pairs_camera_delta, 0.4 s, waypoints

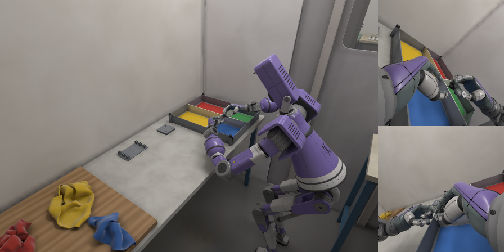R 263 -81 1659, -73 65 -22, -66 -60 45, 13, tips 15 32 124, 21 59 125, 4 60 126, -12 53 122. L 222 -47 1644, 77 -21 60, 63 40 -67, 17, tips 15 -24 124, 15 -69 126, 6 -44 74, -10 -40 66. Base. Camera 1760, -2 -85 -52

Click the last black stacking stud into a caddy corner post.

R: position x=+27 y=-20 z=+25 rotation rx=+7.2 ry=+16.4 rz=-11.3 grip=-13 thumb thumb_x=+1 thumb_y=+12 thumb_z=-4 index index_x=+0 index_y=-5 index_z=-2 middle middle_x=+0 middle_y=-4 middle_z=-1 ring ring_x=+0 ring_y=+1 ring_z=+0 | L: position x=-29 y=+12 z=-34 rotation rx=-9.0 ry=-5.8 rz=+8.5 grip=-1 thumb thumb_x=+0 thumb_y=+0 thumb_z=+0 index index_x=+0 index_y=+0 index_z=+0 middle middle_x=+0 middle_y=+0 middle_z=+0 ring ring_x=+0 ring_y=+0 ring_z=+0 | base forward=+0 left=+0 turn_left=+0.0
